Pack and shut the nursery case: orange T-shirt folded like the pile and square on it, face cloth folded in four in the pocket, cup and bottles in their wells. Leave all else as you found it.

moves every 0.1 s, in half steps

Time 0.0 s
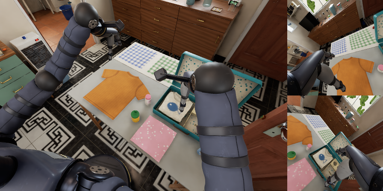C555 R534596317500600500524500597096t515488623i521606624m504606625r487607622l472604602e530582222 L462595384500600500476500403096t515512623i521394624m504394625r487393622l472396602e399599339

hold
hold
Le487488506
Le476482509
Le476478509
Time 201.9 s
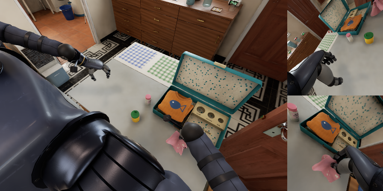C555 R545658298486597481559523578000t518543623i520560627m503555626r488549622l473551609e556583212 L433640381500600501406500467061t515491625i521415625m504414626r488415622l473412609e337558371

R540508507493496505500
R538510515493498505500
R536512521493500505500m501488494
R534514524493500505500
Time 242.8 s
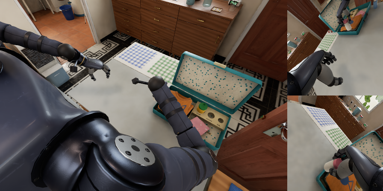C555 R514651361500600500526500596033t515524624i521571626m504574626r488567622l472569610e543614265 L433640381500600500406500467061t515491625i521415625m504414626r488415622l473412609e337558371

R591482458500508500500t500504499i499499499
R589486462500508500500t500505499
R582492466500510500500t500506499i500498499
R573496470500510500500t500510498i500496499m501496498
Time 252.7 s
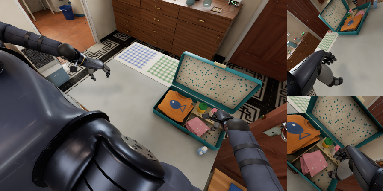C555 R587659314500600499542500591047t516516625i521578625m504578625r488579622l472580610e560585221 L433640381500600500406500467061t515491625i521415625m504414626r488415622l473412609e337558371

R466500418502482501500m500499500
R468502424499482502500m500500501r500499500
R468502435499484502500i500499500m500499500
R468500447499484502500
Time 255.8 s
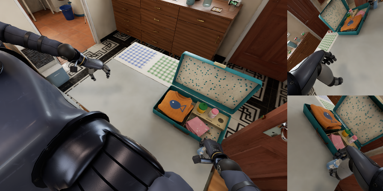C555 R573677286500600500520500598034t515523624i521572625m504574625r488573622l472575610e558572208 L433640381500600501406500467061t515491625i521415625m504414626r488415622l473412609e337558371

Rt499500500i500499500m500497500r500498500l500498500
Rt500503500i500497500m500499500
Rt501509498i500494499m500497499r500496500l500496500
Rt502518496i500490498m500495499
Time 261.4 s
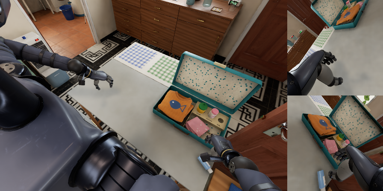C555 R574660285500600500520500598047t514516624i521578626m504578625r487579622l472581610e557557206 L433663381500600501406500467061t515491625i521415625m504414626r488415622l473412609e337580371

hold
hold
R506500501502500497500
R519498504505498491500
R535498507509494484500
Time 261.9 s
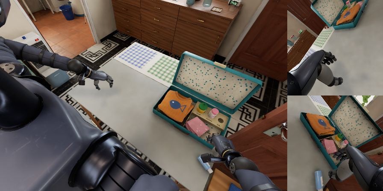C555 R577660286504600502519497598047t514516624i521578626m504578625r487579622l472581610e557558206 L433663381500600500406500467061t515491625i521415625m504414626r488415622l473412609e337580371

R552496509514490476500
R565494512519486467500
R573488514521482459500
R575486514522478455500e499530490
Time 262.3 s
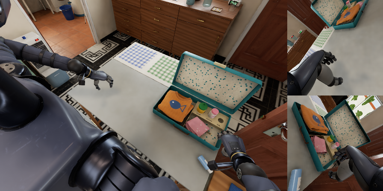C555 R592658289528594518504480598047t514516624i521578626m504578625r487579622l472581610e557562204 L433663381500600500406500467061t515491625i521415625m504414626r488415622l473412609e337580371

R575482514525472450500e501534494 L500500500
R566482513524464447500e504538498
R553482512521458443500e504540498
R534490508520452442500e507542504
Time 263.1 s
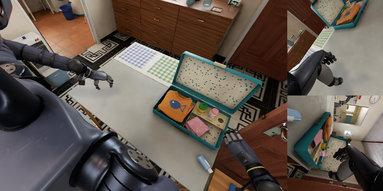C555 R605653294550548572425482564048t514516624i521578626m504578625r487579622l472581610e559578206 L433663381500600501406500467061t515491625i521415625m504414626r488415622l473412609e337581371

R452538472498426464500e511538520
R450544459494426471500e514530527
R453544450491428479500e514524531
R457540438487430486500e517522535
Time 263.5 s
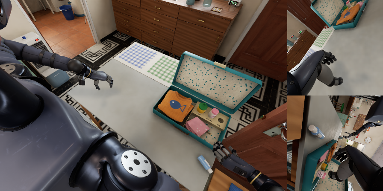C555 R591663285510543590401505509048t514516624i521578626m504578625r487579622l472581610e562585211 L433663381500600500406500467061t515491625i521415625m504414626r488415622l473412609e337580371

R464534431483434490500e512518530
R472526428482440494500e511514529
R480520431479450500500e514512531
R490510437480458502500
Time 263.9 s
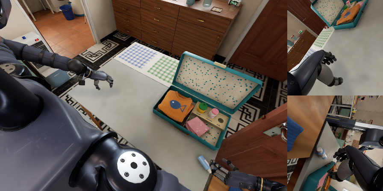C555 R585669269475555580406506467048t514516624i521578626m504578625r487579622l472581610e564588218 L433663381500600501406500467061t515491625i521415625m504414626r488415622l473412609e337580371

R495502444483466502500
R497498457486474504500
R499498469489482503500
R500498484493490500500
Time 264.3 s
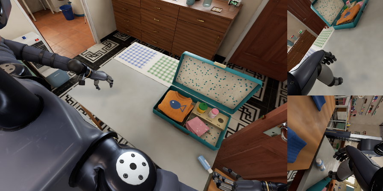C555 R584669260461561569413500450048t514516624i521578626m504578625r487579622l472581610e565589221 L433663381500600501406500467061t515491625i521415625m504414626r488415622l473412609e337580371

R500498493497496501500
hold
hold
hold
R500516504
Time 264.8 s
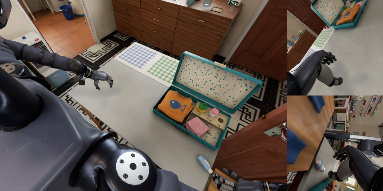C555 R584669259460561568414500450048t514516624i521578626m504578625r487579622l472581610e565589221 L433663381500600501406500467061t515491625i521415625m504414626r488415622l473412609e337580371

R499532506
R498538508
R496536507498500499500
R492530509
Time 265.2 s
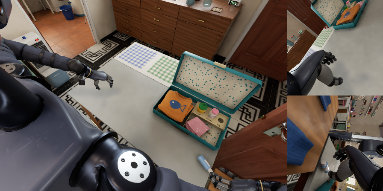C555 R583676261460562568414500450048t514516624i521578626m504578625r487579622l472581610e566594226 L433663381500600500406500467061t515491625i521415625m504414626r488415622l473412609e337580371

R491524511
R493522512
R493520512
R492518514
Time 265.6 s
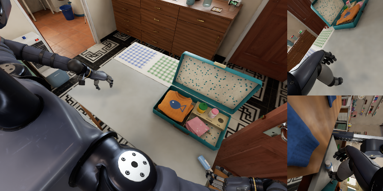C555 R582681263460562568414500450048t514516624i521578626m504578625r487579622l472581610e566597228 L433663381500600501406500467061t515491625i521415625m504414626r488415622l473412609e337580371

R491516516
R492516514e502504513
R492514514
R492512514
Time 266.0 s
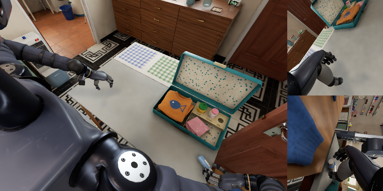C555 R580684266460562568414500450048t514516624i521578626m504578625r487579622l472581610e566599231 L433663381500600500406500467061t515491625i521415625m504414626r488415622l473412609e337581371

R494510510
R495506509
R496504507
R497504505
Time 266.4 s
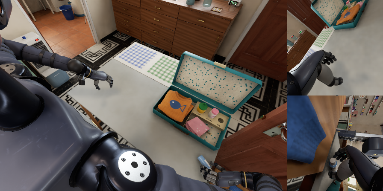C555 R579686268460562568414500450048t514516624i521578626m504578625r487579622l472581610e566600232 L433663381500600501406500467061t515491625i521415625m504414626r488415622l473412609e337581371

R498504503
R498502503
R498502503
hold
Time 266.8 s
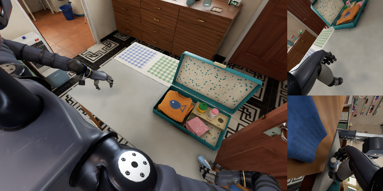C555 R578687269460562568414500450048t514516624i521578626m504578625r487579622l472581610e566600232 L433663381500600501406500467061t515491625i521415625m504414626r488415622l473412609e337581371

hold
Rt501503500i500497500m500497500r500497500l500498499
Rt501505500m500499500l500497500
R502500501t501510499i500495499m500498499l500498500
Rt501512498i500493499m500497499l500499500
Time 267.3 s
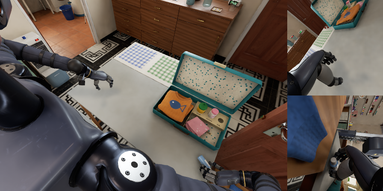C555 R578687269460562568414500450037t515523624i521574625m504576625r488576622l472578609e566600232 L433663381500600501406500467061t515491625i521415625m504414626r488415622l473412609e337581371

Rt500498500i501500500m500499500
Rt499496501i500499500m500497500r500497500l500497500
Rt499498501m500500501
Rt500507500i500497500m500499500
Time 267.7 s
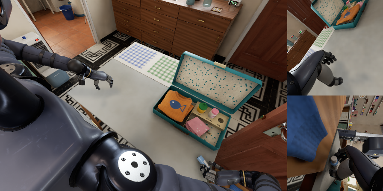C555 R578687269460562568414500450036t515522624i521572625m504574625r488574622l472576609e566600232 L433663381500600501406500467061t515491625i521415625m504414626r488415622l473412609e337581371

Rt501511498i500495499m500499499
Rt501506499i500497500m500498500r500497500l500497500
Rt500506499i500496500m500497500r500494500l500494500
R498500499t500504499
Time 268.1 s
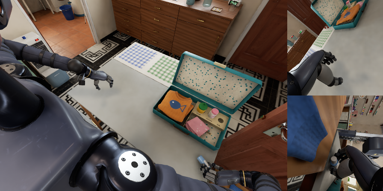C555 R578687269460562568414500450026t515529623i521570625m504572625r488569622l472571609e566600232 L433663381500600501406500467061t515491625i521415625m504414626r488415622l473412609e337581371

Rt500501500i500497500r500496500l500496500
R500502500r500497500l500497500
hold
Rt500503500
Rt500504499i500496499m500499500
Rt501505499
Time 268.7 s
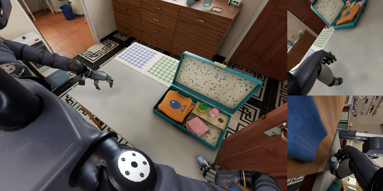C555 R578687269460562568414500450026t515528624i521569625m504571625r488565622l472567609e566600232 L433663381500600501406500467061t515491625i521415625m504414626r488415622l473412609e337581371

Rt501506499i500495499
Rt501507499m500498500
Rt501508498i500494498
Ri500494499
Rt501509498i500492499m500497499r500499500l500498500
Rt501507498i500493499
Rt501508498r500499500
Rt501509498
Ri500493499r500499500
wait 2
R499496502
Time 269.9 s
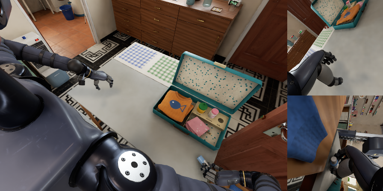C555 R578687269460562568414500450024t515529624i520568626m504569625r488563622l472565609e566600232 L433663381500600501406500467061t515491625i521415625m504414626r488415622l473412609e337581371

R499492502
R498486503t501507498
R498484503i500493498
R499482502t501508498
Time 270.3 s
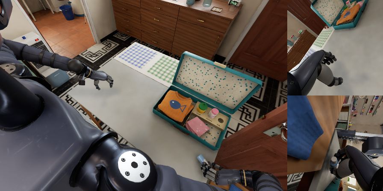C555 R578685270460562568414500450024t515529624i521568626m504569625r488563622l472565609e566598230 L433663381500600500406500467061t515491625i521415625m504414626r488415622l473412609e337581371

R498480503
R497476505497504498500
R495472509491508495500t501509498m500499500
R494466510490510494500
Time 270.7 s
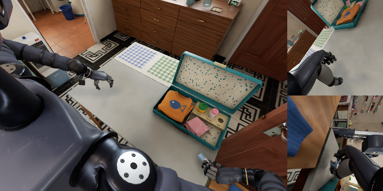C555 R578680271463564567413500451024t515529624i521568625m504569625r488563622l472565609e566593226 L433663381500600500406500467061t515491625i521415625m504414626r488415622l473412609e337581371

R490462513489510496500t501510498
R488462514489510496500i500492499m500498500
R488464514491510495500
R493476508495506497500
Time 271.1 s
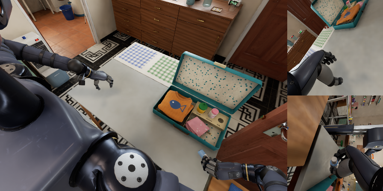C555 R576672274472571564409500459024t515530624i522568626m504569625r488563622l472565609e565586218 L433663381500600500406500467061t515491625i521415625m504414626r488415622l473412609e337581371

hold
hold
hold
hold
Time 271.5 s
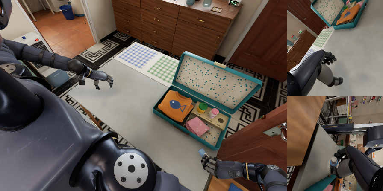C555 R575671274472572564408500460024t515529624i522568626m504569625r488563622l472565609e564585217 L433663381500600500406500467061t515491625i521415625m504414626r488415622l473412609e337581371

hold
R495490504490508497500
R491480508481516496500
R492476509480520495500
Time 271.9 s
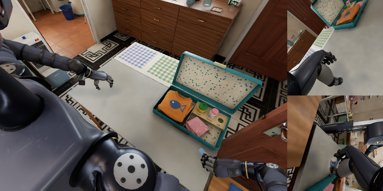C555 R575669275477577560406499465024t515529624i522568626m504569625r488563622l472565609e564583215 L433663381500600500406500467061t515491625i521415625m504414626r488415622l473412609e337581371

R494478510478522494500
R496480511478522494500
R495480513479520497500
R496482511479520497500
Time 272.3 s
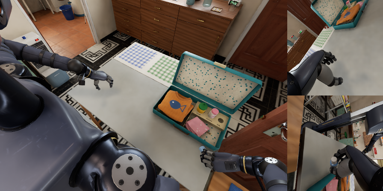C555 R574665277489586549402498481024t515529624i522568626m504569625r488563622l472565609e562580211 L433663381500600501406500467061t515491625i521415625m504414626r488415622l473412609e337581371

R495482513480520495500
R496484511480520495500
R498484511479520497500
R501484510479522500500
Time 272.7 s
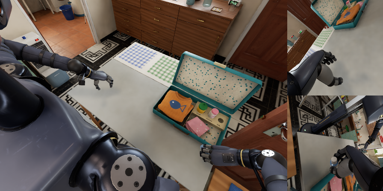C555 R574662279498593536400499496024t515529624i522568626m504569625r488563622l472565609e561579210 L433663381500600501406500467061t515491625i521415625m504414626r488415622l473412609e337581371

R503484511479524504500
R502486513480526507500i499492497m501498499
R504486514483526506500
R505486512483526506500
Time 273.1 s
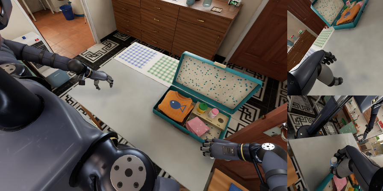C555 R574660280500597523401497513024t515529624i521568626m504569625r488563622l472565609e562579211 L433663381500600501406500467061t515491625i521415625m504414626r488415622l473412609e337581371

R505486512480526507500
R505486515480526507500
R505488515481526505500
R508490514481526505500
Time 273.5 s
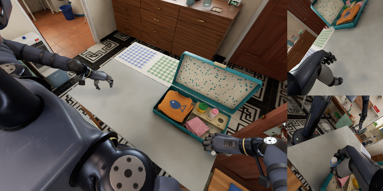C555 R575657283498600509405496532024t515529624i521568625m504569625r488563622l472565609e563580213 L433663381500600501406500467061t515491625i521415625m504414626r488415622l473412609e337581371

R508490514483526506500
R510490515483524506500
R510492515481524505500
R510492515480526507500e512496523
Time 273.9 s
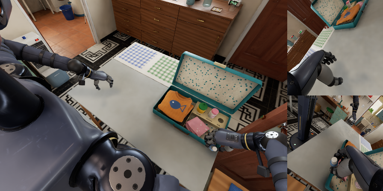C555 R577655286494600494415498552024t515529624i521568625m504569625r488563622l472565609e565581217 L433663381500600501406500467061t515491625i521415625m504414626r488415622l473412609e337581371

R510492515482526508500
R512494516486526508500
R512498516491528511500t502510497
R516496516493528512500
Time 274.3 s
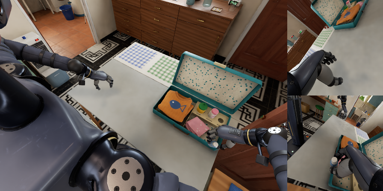C555 R579653289484598485427499569024t515529624i521568625m504569625r488563622l472565609e566580221 L433663381500600500406500467061t515491625i521415625m504414626r488415622l473412609e337580371

R516496516492528514500
R515494518492528514500
R518494517493528512500
R518494517493528512500
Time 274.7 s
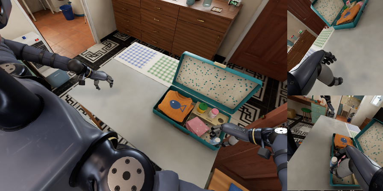C555 R583652293471594484443497582024t516529624i521568625m504569625r488563622l472565609e568581225 L433663381500600500406500467061t515491625i521415625m504414626r488415622l473412609e337580371

R518496517493528512500
R518498517493528512500
R518498520492528514500
R520498521492528514500
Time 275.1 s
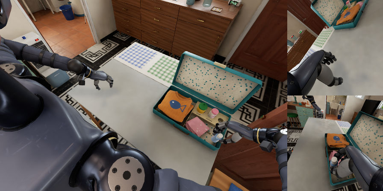C555 R586651297459590486463497593024t516529624i521568625m504569625r488563622l472565609e569583228 L433663381500600501406500467061t515491625i521415625m504414626r488415622l473412609e337580371

R520498521493528512500
R520500521493528512500
R522502522493528512500
R525504524495530509500
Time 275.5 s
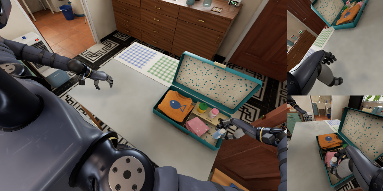C555 R590651301448585491483500599024t516529624i521568625m504569625r488563622l472565609e569584232 L433663381500600501406500467061t515491625i521415625m504414626r488415622l473412609e337580371

R527504525500532504500
R528502528502532501500
R530502529500532500500
R531502530500532500500
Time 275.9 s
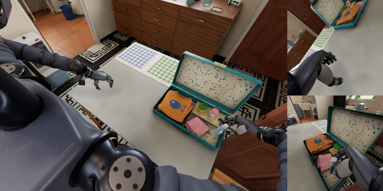C555 R596652308445583504507500600024t516529624i521568625m504569625r488563622l472565609e569585233 L433663381500600501406500467061t515491625i521415625m504414626r488415622l473412609e337580371

R530502531502532501500
R530504531502532501500
R529506530501534503500
R527506525501534503500
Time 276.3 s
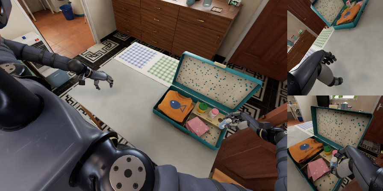C555 R603653315446582518531500595024t516529624i521568625m504569625r488563622l472565609e570586234 L433663381500600501406500467061t515491625i521415625m504414626r488415622l473412609e337580371

R523506520500530500500
R522506515500524500500
R522506515500516500500
R520508514501512498500
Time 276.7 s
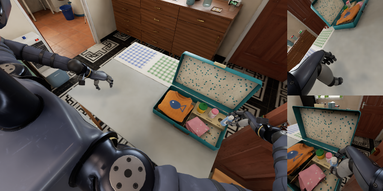C555 R608654319449582527547500588024t516529624i521568625m504569625r488563622l472565609e570586234 L433663381500600501406500467061t515491625i521415625m504414626r488415622l473412609e337580371

R515508513501512498500
R512510511500512500500
R511510509500512500500
R510512506500512500500
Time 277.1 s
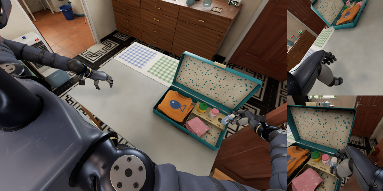C555 R611656322452582532555500583024t516529624i521568625m504569625r488563622l472565609e570587236 L433663381500600501406500467061t515491625i521415625m504414626r488415622l473412609e337580371

R510512503498510499500
R504506500498506499500
R500500500
hold
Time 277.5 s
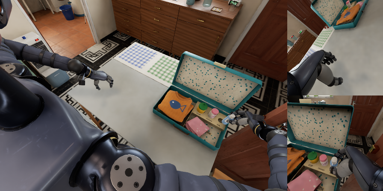C555 R613658323454582533559500581024t516529624i521568625m504569625r488563622l472565609e570588236 L433663381500600500406500467061t515491625i521415625m504414626r488415622l473412609e337580371

hold
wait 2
R501500503
hold
hold
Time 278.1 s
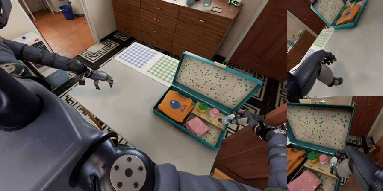C555 R613658323454582533559500581024t516529624i521568625m504569625r488563622l472565609e570588237 L433663381500600501406500467061t515491625i521415625m504414626r488415622l473412609e337580371

hold
R501504510
R505508519499500497500
R507512525
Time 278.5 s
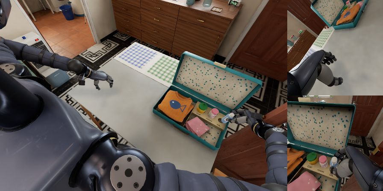C555 R613659326455583533559500581024t516529624i521568625m504569625r488563622l472565609e570589239 L433663381500600501406500467061t515491625i521415625m504414626r488415622l473412609e337580371

R508514523498500496500
R506514517
R505514512498502496500
R501514510
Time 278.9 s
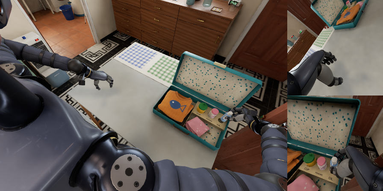C555 R615663329457584532559500580024t516529624i521568625m504569625r488563622l472565609e570591244 L433663381500600501406500467061t515491625i521415625m504414626r488415622l473412609e337580371

R500514507
R503514506m500499500
R504516505
R503516502
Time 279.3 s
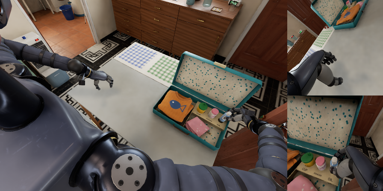C555 R615666331457584532560500580024t516529624i521568625m504569625r488563622l472565609e570593247 L433663381500600500406500467061t515491625i521415625m504414626r488415622l473412609e337580371

R501516503
R499510502
hold
R501498498500500500500
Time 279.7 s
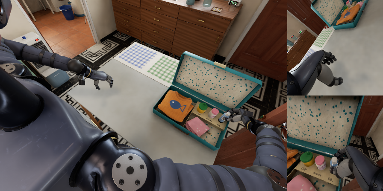C555 R615668331457584532560500580024t516529624i521568625m504569625r488563622l472565609e570594248 L433663381500600500406500467061t515491625i521415625m504414626r488415622l473412609e337580371

hold
hold
R500502500
hold
R501504498
